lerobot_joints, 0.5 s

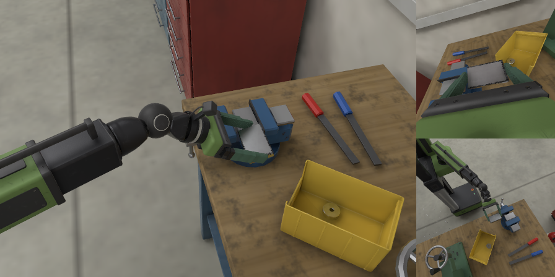R joints 69 105 -33 -36 38, 267 -809 1064, -1 -87 -49, -100 1 1, 100. Torso joints 689. Camera -307 -556 1776, 64 -16 -75, -25 -97 -1
{"j1.pos": 69.5, "j2.pos": 105.0, "j3.pos": -32.8, "j4.pos": -35.5, "j5.pos": 38.0, "grip.pos": 90, "t1.pos": 689.4}

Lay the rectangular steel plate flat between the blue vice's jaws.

{"j1.pos": 60.8, "j2.pos": 172.7, "j3.pos": -39.3, "j4.pos": -41.8, "j5.pos": 47.2, "grip.pos": 78, "t1.pos": 689.6}
